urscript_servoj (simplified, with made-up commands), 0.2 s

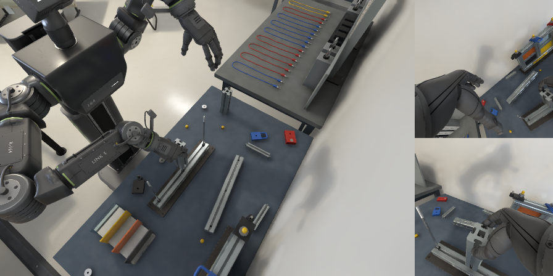R joints 93 41 -97 124 51 -59 105, 483 -10 274, -2 48 -88, 100 1 -2, 33, tips 13 11 104, 20 57 106, 5 57 105, -9 36 47, -18 35 43. L joints 158 34 -121 100 113 -75 56, 470 130 561, 0 0 -100, -100 0 0, 81, tips 13 10 103, 18 -89 104, 3 -90 105, -11 -90 102, -24 -88 86. Torso joints 721. Base. Camera 752 -269 965, -26 44 -86, 83 55 2
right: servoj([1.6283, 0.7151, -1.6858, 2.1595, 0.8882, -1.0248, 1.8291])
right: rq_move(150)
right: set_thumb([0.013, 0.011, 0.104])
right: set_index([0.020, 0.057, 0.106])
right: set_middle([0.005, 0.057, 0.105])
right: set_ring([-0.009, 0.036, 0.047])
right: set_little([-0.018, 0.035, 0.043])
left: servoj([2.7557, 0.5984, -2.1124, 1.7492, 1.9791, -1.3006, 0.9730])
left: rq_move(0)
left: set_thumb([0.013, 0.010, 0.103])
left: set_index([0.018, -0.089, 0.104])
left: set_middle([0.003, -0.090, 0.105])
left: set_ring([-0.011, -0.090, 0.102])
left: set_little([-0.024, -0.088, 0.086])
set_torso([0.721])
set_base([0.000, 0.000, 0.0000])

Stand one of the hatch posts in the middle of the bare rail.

right: servoj([1.5175, 0.7094, -1.7230, 2.1429, 0.7379, -0.9923, 1.8679])
right: rq_move(197)
right: set_thumb([0.014, 0.030, 0.101])
right: set_index([0.019, 0.046, 0.103])
right: set_middle([0.005, 0.047, 0.101])
